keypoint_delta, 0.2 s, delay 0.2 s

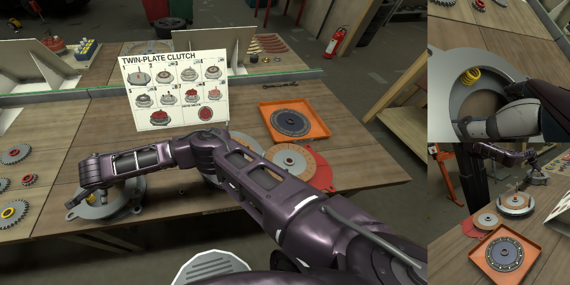R -319 537 220, 10 98 -15, -68 18 72, 81, tips 55 7 99, 19 104 97, 8 107 102, -6 99 99, -32 103 71. Base. Head -13 52. Camera 1434, 0 79 61, 100 0 0

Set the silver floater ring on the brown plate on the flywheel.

R494499498516495502516502501t518468471i500500500m496514491r486515491 B500500500
